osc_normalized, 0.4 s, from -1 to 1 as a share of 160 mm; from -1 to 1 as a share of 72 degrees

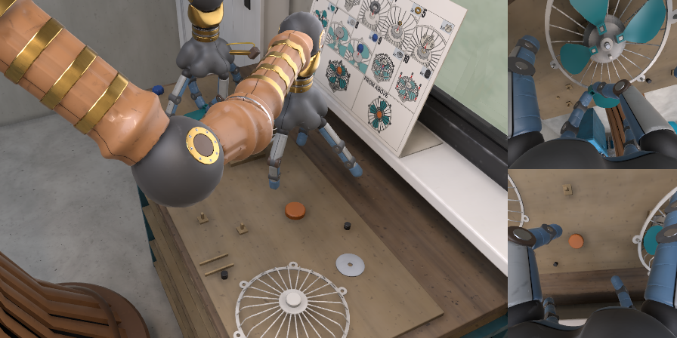R 657 -165 132, -3 0 -100, 76 65 -2, 138, tips 0 -84 179, 146 0 157, 0 74 179, -146 0 158. L 564 91 141, -5 4 -100, 39 -92 -5, 8, tips 0 14 179, 122 0 174, 0 -13 179, -122 0 174. Base. Camera 230 -881 819, 33 68 -65, 90 -43 0

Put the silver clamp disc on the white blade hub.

[0.062, -0.611, -0.186, -0.008, -0.011, -0.409, -0.11, 0.000, 0.069, 0.000, 0.000, 0.000, 0.000, 0.000, -0.088, 0.000, 0.000, 0.000, 0.000, 0.219, -0.288, -0.034, -0.021, 0.014, -0.268, 1.00, 0.000, 0.000, 0.000, 0.000, 0.000, 0.000, 0.000, 0.000, 0.000, 0.000, 0.000, 0.000, 0.000, 0.000, 0.000]
